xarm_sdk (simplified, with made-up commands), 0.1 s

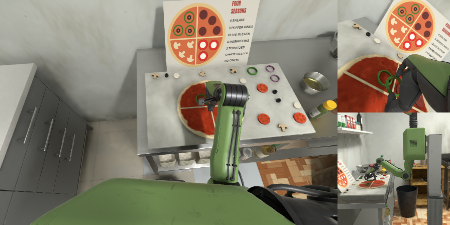R 490 -135 995, 0 0 -100, 100 8 0, 28, tips 16 18 107, 16 76 107, 6 45 65, -10 42 58. Camera 114 4 1583, 47 3 -88, 7 -100 0
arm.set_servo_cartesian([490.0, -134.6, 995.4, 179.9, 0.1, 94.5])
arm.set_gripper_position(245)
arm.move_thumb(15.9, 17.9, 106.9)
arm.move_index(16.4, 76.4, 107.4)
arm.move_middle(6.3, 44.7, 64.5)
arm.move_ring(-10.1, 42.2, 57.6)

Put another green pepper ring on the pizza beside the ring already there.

arm.set_servo_cartesian([490.6, -132.4, 995.4, 179.9, 0.1, 94.7])
arm.set_gripper_position(112)
arm.move_thumb(15.6, 21.4, 106.6)
arm.move_index(17.0, 71.9, 106.2)
arm.move_middle(6.3, 44.8, 64.5)
arm.move_ring(-10.0, 41.4, 58.2)
